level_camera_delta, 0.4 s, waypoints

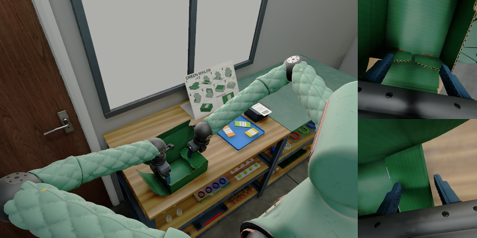R 81 941 786, -16 97 19, 80 2 59, 62. L -82 935 644, 9 100 4, 59 -2 -81, 90. Base. Camera 1022, 0 66 75, 100 0 0

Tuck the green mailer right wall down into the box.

R506538522521500514500 L501506500500500500501 B500500501
